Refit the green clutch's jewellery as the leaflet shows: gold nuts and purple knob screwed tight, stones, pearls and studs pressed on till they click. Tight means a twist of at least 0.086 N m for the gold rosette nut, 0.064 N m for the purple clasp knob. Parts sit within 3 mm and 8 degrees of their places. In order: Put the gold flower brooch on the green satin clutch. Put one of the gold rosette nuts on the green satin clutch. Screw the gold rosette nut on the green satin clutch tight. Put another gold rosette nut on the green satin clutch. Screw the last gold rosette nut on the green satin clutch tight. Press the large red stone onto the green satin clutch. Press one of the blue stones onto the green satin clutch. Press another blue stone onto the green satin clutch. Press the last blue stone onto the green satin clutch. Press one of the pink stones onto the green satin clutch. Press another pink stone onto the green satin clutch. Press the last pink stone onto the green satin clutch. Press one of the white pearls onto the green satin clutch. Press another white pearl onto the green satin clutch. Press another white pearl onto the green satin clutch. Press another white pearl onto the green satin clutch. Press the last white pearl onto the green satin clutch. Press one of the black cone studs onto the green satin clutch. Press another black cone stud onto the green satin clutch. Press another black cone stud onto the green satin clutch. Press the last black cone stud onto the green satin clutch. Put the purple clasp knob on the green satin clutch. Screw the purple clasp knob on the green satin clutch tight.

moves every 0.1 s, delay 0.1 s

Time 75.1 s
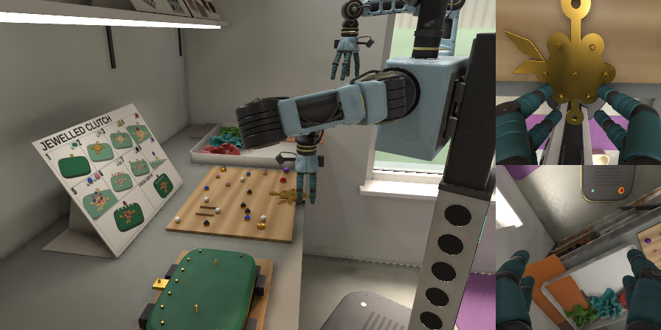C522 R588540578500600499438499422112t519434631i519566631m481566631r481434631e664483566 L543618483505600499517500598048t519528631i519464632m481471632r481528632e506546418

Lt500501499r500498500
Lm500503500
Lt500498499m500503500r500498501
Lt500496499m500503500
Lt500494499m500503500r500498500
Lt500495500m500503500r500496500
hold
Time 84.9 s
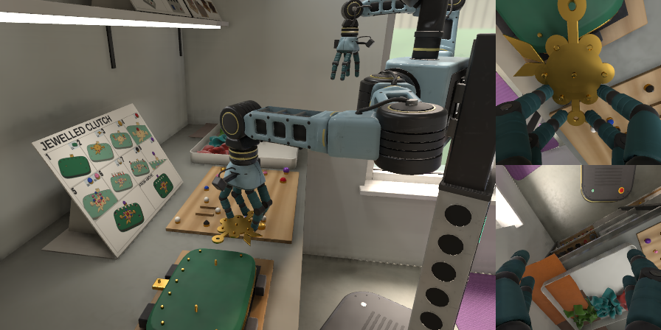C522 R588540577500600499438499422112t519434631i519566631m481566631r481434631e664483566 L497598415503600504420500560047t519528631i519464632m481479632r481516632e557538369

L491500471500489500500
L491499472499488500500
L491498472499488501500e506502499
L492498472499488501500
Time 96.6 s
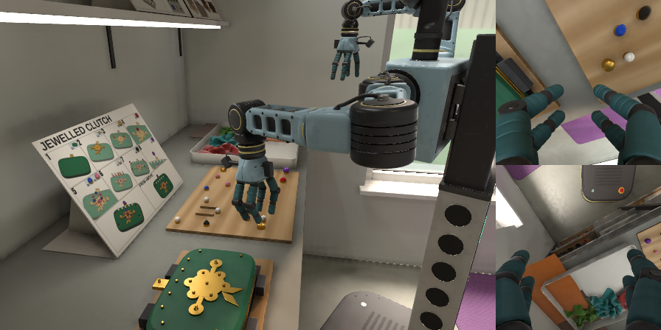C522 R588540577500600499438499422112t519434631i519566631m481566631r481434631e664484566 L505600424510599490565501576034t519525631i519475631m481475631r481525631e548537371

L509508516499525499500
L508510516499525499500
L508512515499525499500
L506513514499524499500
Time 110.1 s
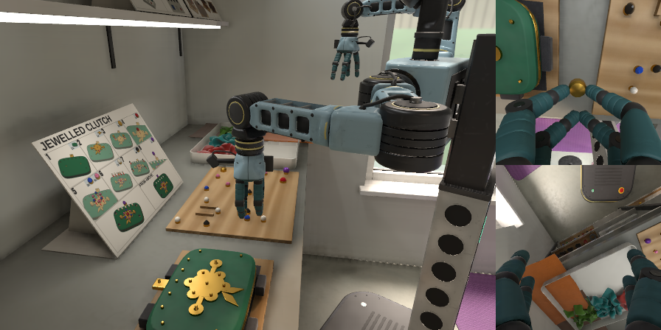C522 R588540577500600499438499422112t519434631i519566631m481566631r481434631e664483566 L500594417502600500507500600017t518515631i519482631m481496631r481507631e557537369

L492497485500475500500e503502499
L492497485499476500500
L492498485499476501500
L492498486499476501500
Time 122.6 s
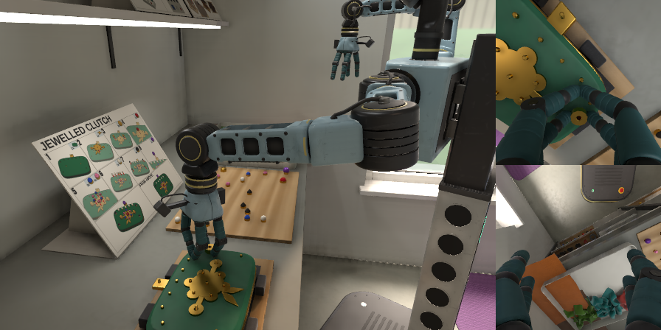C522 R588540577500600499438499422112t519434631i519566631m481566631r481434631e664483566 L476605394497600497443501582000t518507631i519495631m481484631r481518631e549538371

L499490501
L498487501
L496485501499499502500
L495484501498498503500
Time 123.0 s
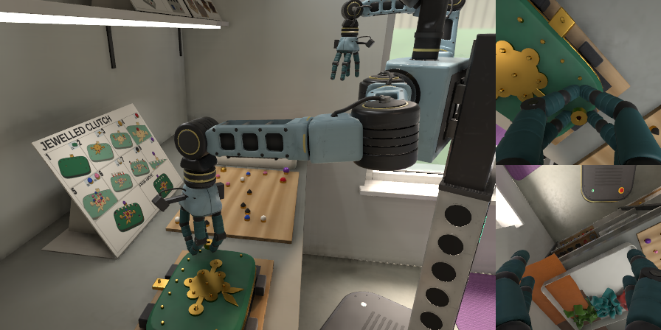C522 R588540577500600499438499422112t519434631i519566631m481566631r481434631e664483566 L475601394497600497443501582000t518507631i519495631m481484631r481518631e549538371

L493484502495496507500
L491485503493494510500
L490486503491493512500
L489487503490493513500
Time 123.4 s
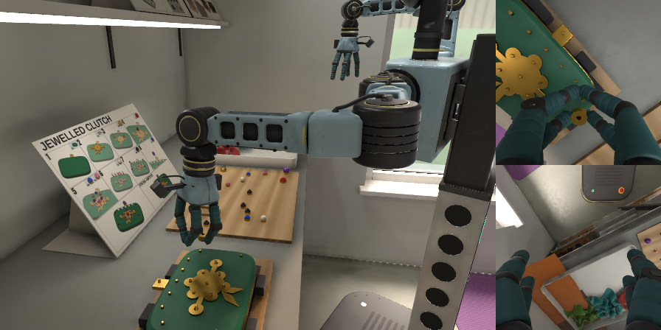C522 R588540577500600499438499422112t519434631i519566631m481566631r481434631e664483566 L472597395490599491440501580000t518507631i519495631m481484631r481518631e549537371

L488488503490493513500
L486490504489492513500
L486493504489492512500
L485494504489492512500
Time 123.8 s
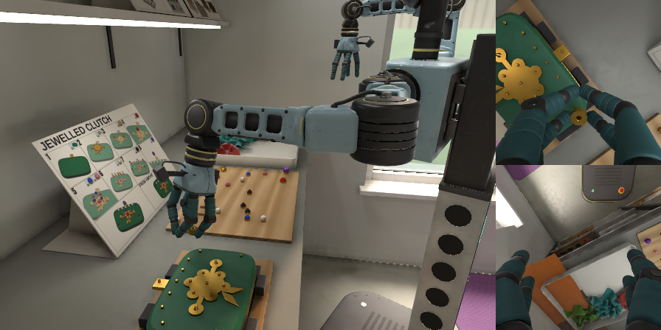C522 R588540577500600499438499422112t519434631i519566631m481566631r481434631e664483566 L468593395477595479433501574000t518507631i519495631m481484631r481518631e548536371

L486496504489492512500e487502505
L486498504488493512500
L487500504487493512500
L486501505487493512500
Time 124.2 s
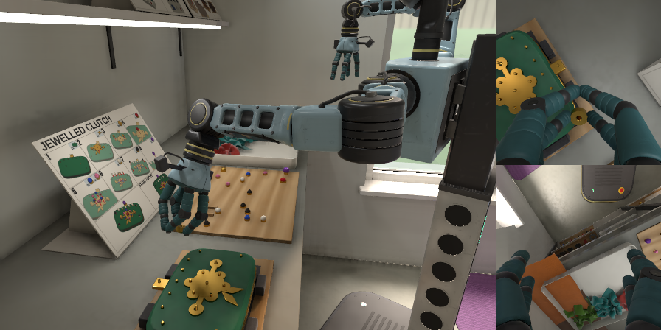C522 R588540577500600499438499422112t519434631i519566631m481566631r481434631e664484566 L462592396468588464427501568000t518507631i519495631m481484631r481518631e544536373

L486501505487492511500
L486502505487492511500
L487503505487492510500
L487505504487492510500
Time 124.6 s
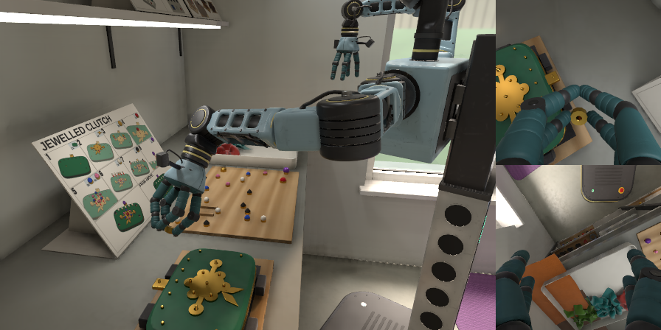C522 R588540577500600499438499422112t519434631i519566631m481566631r481434631e664484566 L457593397462577449421501561000t518507631i519495631m481484631r481518631e537536376

L488507505487493510500
L488508505486493510500
L488509506486493509500
L489510505486492509500
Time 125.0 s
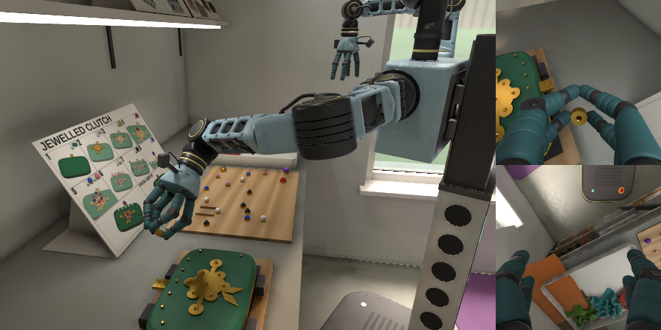C522 R588540577500600499438499422112t519434631i519566631m481566631r481434631e664484566 L453595398459564435416501554000t518507631i519495631m481484631r481517631e529538382

L490511505485492509500
L491513505485492509500e474509528
L491513505485493508500
L492514505485493507500
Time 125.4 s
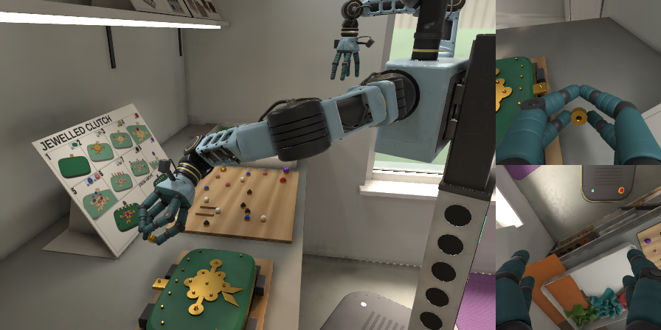C522 R588540577500600499438499422112t519434631i519566631m481566631r481434631e664483566 L449599399460549422411501546000t518507631i519495631m481484631r481517631e520542390

L493515505486493507500
L494516505488494506500
L495517503492496504500
L496517502
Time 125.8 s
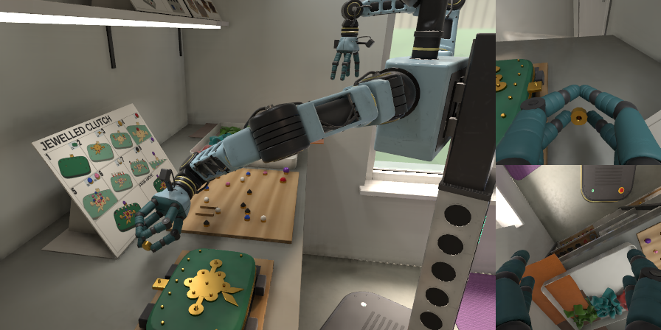C522 R588540577500600499438499422112t519434631i519566631m481566631r481434631e664483566 L446603400464533413408501539000t518507631i519495631m481484631r481517631e513546400

L498516500
L499514500
L500512500
L501509500
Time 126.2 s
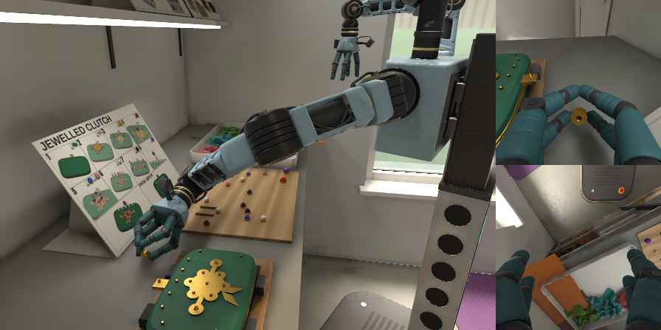C522 R588540577500600499438499422112t519434631i519566631m481566631r481434631e664483566 L445609401464531412407501538000t518507631i519495631m481484631r481517631e511549405

L501507501
L501505501
hold
hold
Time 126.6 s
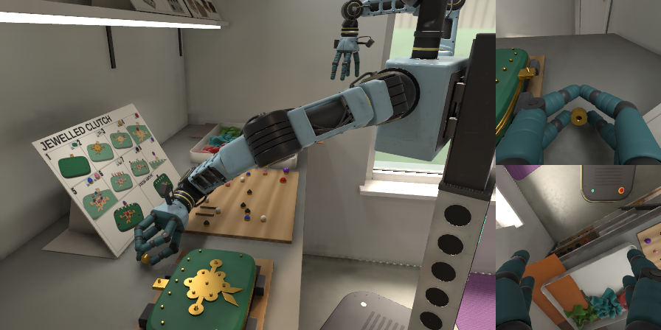C522 R588540577500600499438499422112t519434631i519566631m481566631r481434631e664483566 L445611401464531412407501538000t518507631i519495631m481484631r481517631e511551406

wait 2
L501500500
L501501500
L501503500
L501504500
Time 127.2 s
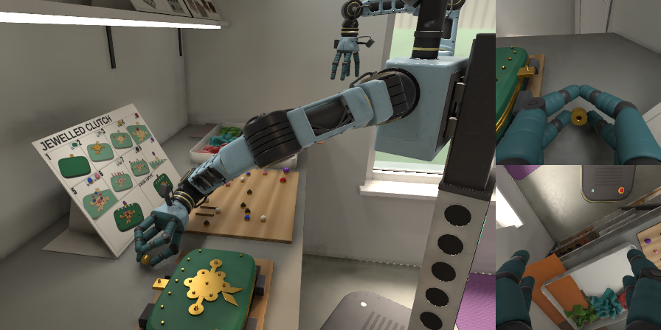C522 R588540577500600499438499422112t519434631i519566631m481566631r481434631e664483566 L445612401464531412407501538000t518507631i519495631m481484631r481517631e511551406

L501505499
L501505500
L501504500
hold
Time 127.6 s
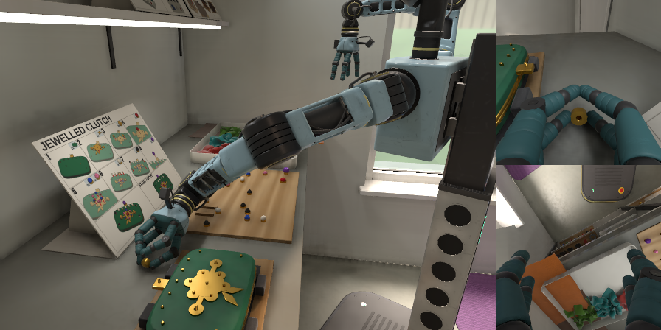C522 R588540577500600499438499422112t519434631i519566631m481566631r481434631e664483566 L445614401464531412407501538000t518507631i519495631m481484631r481517631e510552407

L501501500
hold
hold
Lm500508497
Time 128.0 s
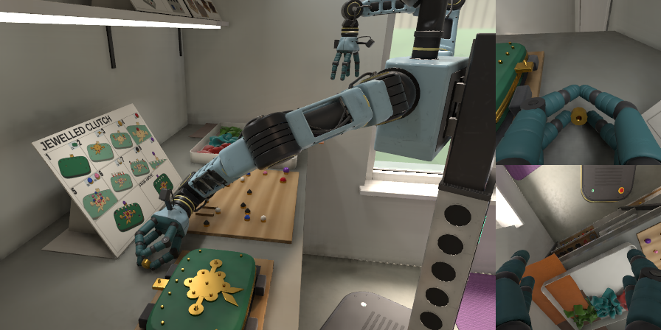C522 R588540577500600499438499422112t519434631i519566631m481566631r481434631e664483566 L445615401464531412407501538000t518507631i519495631m481484631r481517631e510552408

Lt500501499i500501498m500504498r500495498
Lt500510500i500489500m500496499r500502499
Lt500517500i500481500m500491500r500507500
Lt500515501i500482501m500491500r500508500
hold
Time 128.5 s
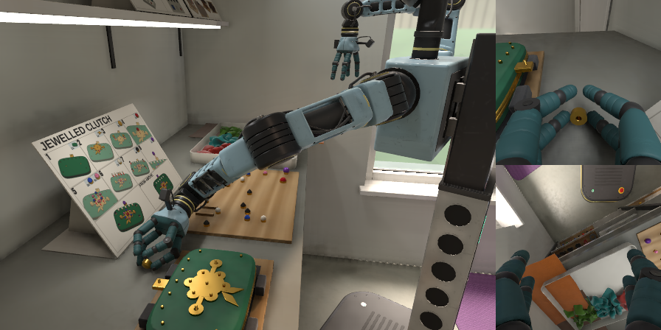C522 R588540577500600499438499422112t519434631i519566631m481566631r481434631e664483566 L445615401464531412407501538012t518516630i519487631m481481631r481520630e510552408

Li500494500r500503500
Lm500499500
hold
hold
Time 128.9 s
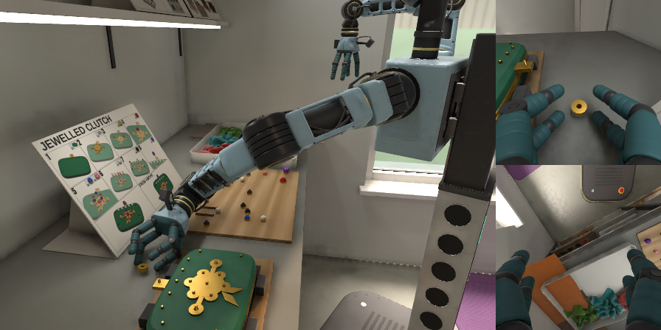C522 R588540577500600499438499422112t519434631i519566631m481566631r481434631e664483566 L445615401464531412407501538033t518525631i519475631m481475631r481525631e510552408

hold
hold
hold
hold
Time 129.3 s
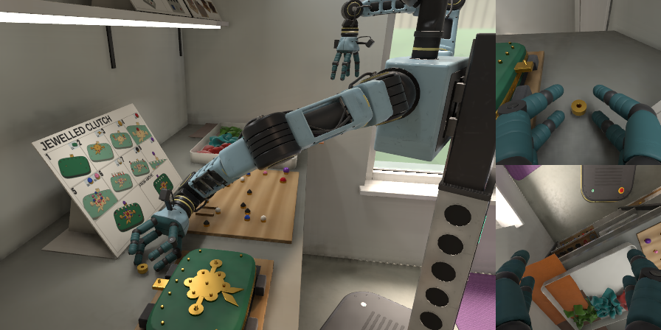C522 R588540577500600499438499422112t519434631i519566631m481566631r481434631e664483566 L445615401464531412407501538033t518525631i519475631m481475631r481525631e510552408

hold
L500500499499500501500
L498500497498500501500
L497500495498501501500
L497500493497501501500
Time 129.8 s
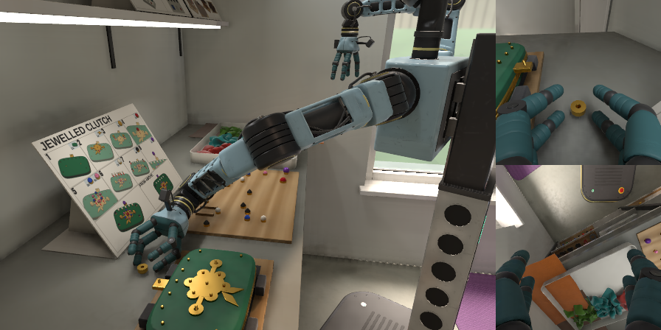C522 R588540577500600499438499422112t519434631i519566631m481566631r481434631e664483566 L444615400464530412407501538033t518525631i519475631m481475631r481525631e510552408

L498500491497501501500
L499500491497501501500
L500500492498501501500
L500499494
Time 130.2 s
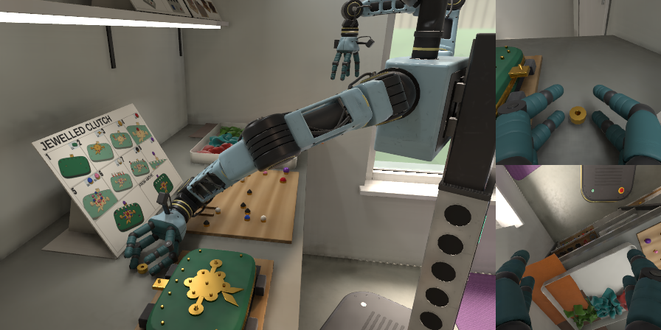C522 R588540577500600499438499422112t519434631i519566631m481566631r481434631e664483566 L443615398463527411408501539033t518525631i519475631m481475631r481525631e510553408

hold
hold
hold
hold
L500500500t500495500i500505500m500504500r500496500
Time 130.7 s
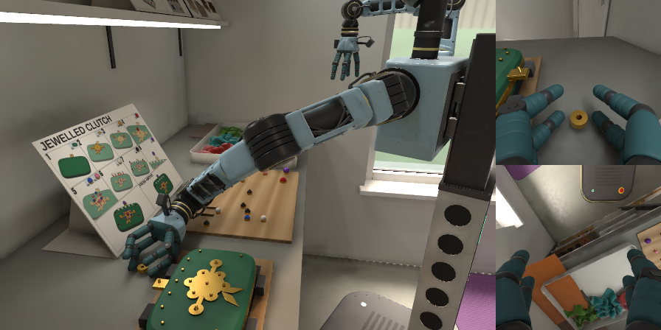C522 R588540577500600499438499422112t519434631i519566631m481566631r481434631e664483566 L443615397462526411408501539033t518525631i519475631m481475631r481525631e511553408

hold
L500500501t500495500m500504500r500496500
Lt500495500i500505500m500504500r500496500
Lt500495500i500505500m500504500r500496500
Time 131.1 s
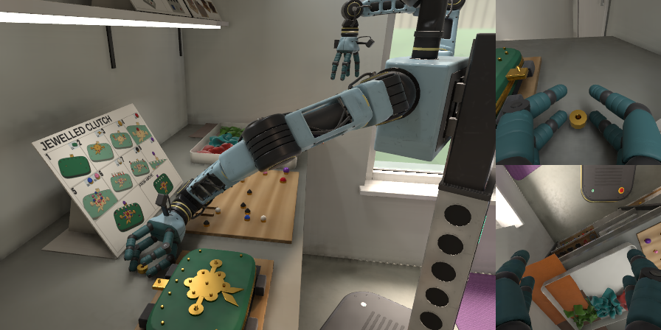C522 R588540577500600499438499422112t519434631i519566631m481566631r481434631e664483566 L443615397462526411408501539024t518519631i519479631m481478631r481522631e511553408

Lt500495500m500504500r500496500
Lt500495500i500505500m500504500r500496500
Lt500495500i500505500m500504500r500496500
Lt500495500m500502500r500496500
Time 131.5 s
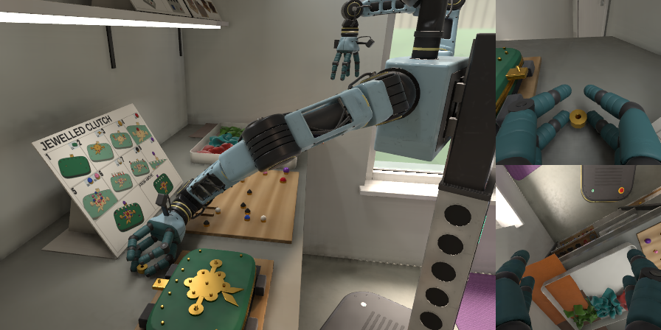C522 R588540577500600499438499422112t519434631i519566631m481566631r481434631e664483566 L443615397462526411408501539012t518513631i519485631m481482631r481518631e510553408

Lt500495500i500505500m500499500r500501500
Lt500495500i500505500
Lt500495500i500505500
Li500505500
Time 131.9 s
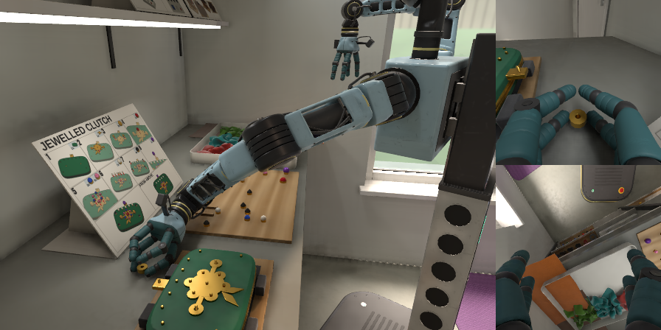C522 R588540577500600499438499422112t519434631i519566631m481566631r481434631e664483566 L443615397462526411408501539000t518507631i519490631m481481631r481518631e510553408

Li500505500
Lt500497498i500504498m500505499r500495499
Lt500494497i500508496m500509497r500491497
Lt500493497i500508496m500510497r500491497
hold
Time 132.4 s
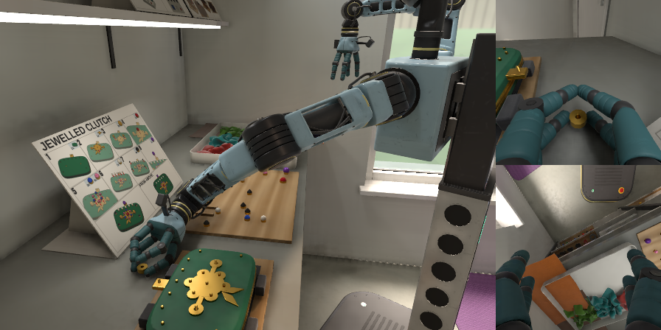C522 R588540577500600499438499422112t519434631i519566631m481566631r481434631e664483566 L443615397462526411408501539000t518505631i519493631m481483631r481517631e510553408

Lm500507498r500493498
hold
hold
Li500509497m500501500
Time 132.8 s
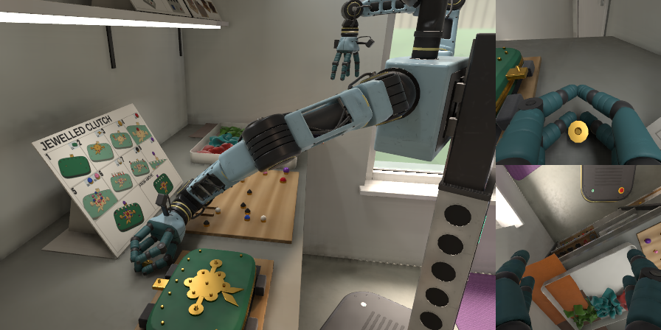C522 R588540577500600499438499422112t519434631i519566631m481566631r481434631e664483566 L443615397462526411408501539000t518504631i519493631m481490629r481510628e510553408

Lr500499500
Li500509496m500501500
hold
Lr500499500
Lm500501500
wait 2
Lt500499499i500504498m500497501r500503501
Lt500509500i500494500m500491502r500509502
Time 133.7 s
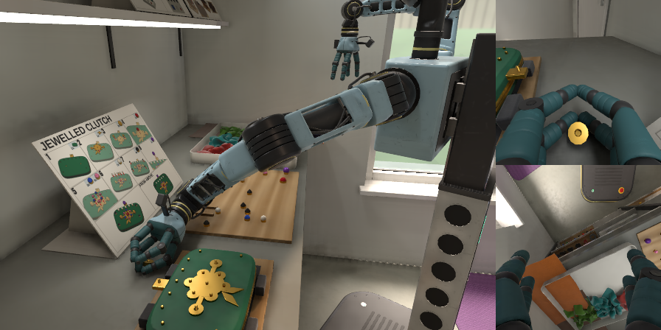C522 R588540577500600499438499422112t519434631i519566631m481566631r481434631e664483566 L443615397462526411408501539000t518504631i519493631m481492629r481508628e510553408

Lt500517500i500486500m500487502r500513502
Lt500516500i500485500m500488502r500512502
hold
Li500495500
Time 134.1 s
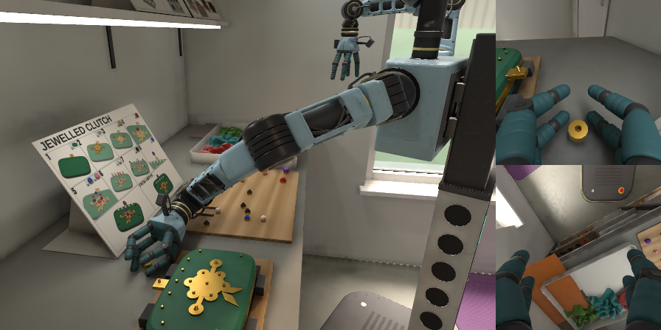C522 R588540577500600499438499422112t519434631i519566631m481566631r481434631e664483566 L443615397462526411408501539023t518520631i519481631m481480631r481520631e510553408

hold
Lm500499500
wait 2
L501499501
L502500502
L503500505
L504500507
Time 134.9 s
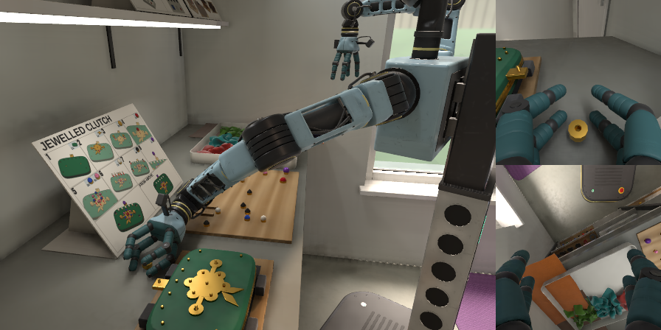C522 R588540577500600499438499422112t519434631i519566631m481566631r481434631e664483566 L443615397462526411408501539028t518523631i519478631m481478631r481522631e510553408

L504499509
L505499509
L505499508
L504500507m500498500
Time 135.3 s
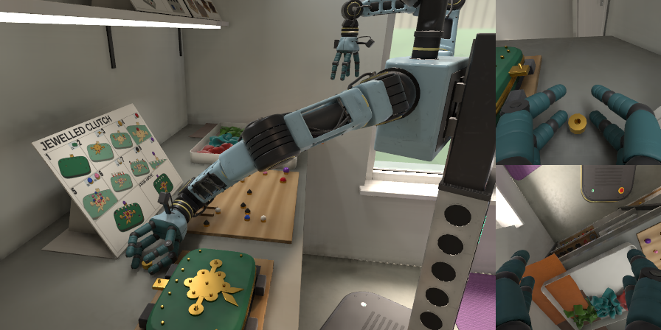C522 R588540577500600499438499422112t519434631i519566631m481566631r481434631e664483566 L443615399462526411408501539028t518523631i519478631m481479631r481522631e510553409

L503500505
hold
Lm500497500
hold
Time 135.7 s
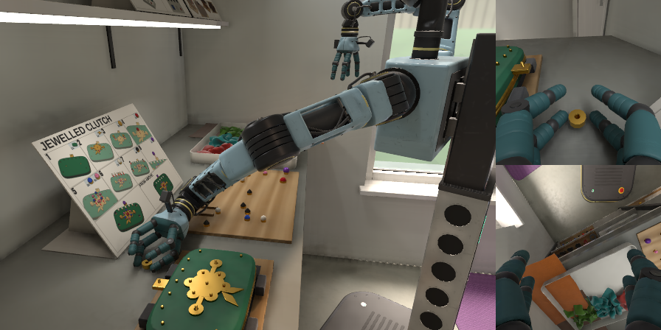C522 R588540577500600499438499422112t519434631i519566631m481566631r481434631e664483566 L444615401462526411408501539028t518523631i519478631m481479631r481522631e510553409

Lm500496500
hold
L503500501m500496500
L504500501m500496500
L504500501499500501500
L504500501m500495500
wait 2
Lt500495500i500505500m500503500r500495500
Lm500504500
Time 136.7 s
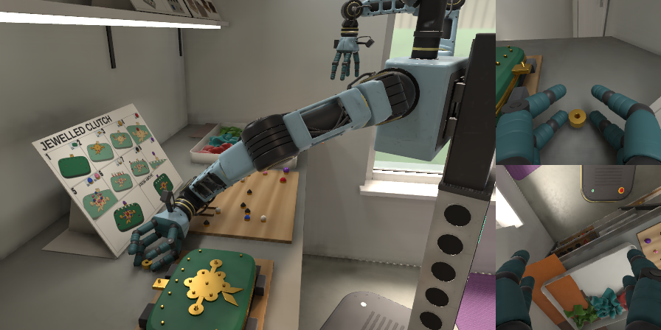C522 R588540577500600499438499422112t519434631i519566631m481566631r481434631e664483566 L444615401462525411408501539028t518523631i519478631m481479631r481522631e510554409

Lt500495500i500505500m500504500r500495500
Lt500495500i500505500m500504500r500495500
Lt500495500i500505500m500499500r500499500
Lt500495500i500505500m500499500r500500499
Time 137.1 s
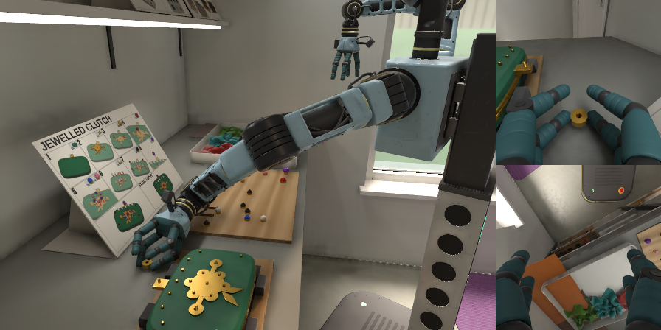C522 R589540577500600499438499422112t519434631i519566631m481566631r481434631e664483566 L445615401462525411408501539017t518517631i519483631m481483631r481518631e510554409

Lt500495500i500505500r500500499
Lt500495500i500505500
Lt500495500i500505500
Lt500495500i500505500r500500501
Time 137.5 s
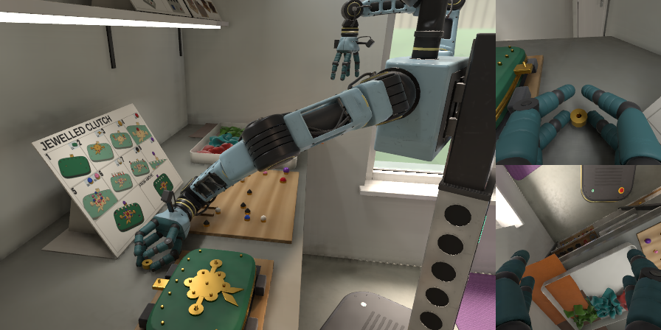C522 R588540578500600499438499422112t519434631i519566631m481566631r481434631e664483566 L445615401462525411408501539005t518510631i519489631m481483631r481519631e510554409

Lt500495500i500505500r500500501
Lt500499499i500503498m500504499r500496499
Lt500499498i500504497m500505498r500494498
Lt500497498i500506497m500507498r500493498
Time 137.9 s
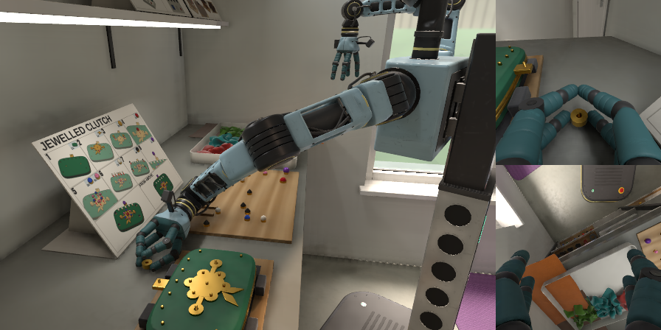C522 R588540577500600499438499422112t519434631i519566631m481566631r481434631e664483566 L445615401462525411408501539000t518506631i519493632m481483631r481519632e510554409

Lt500496499
hold
hold
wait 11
L501498500
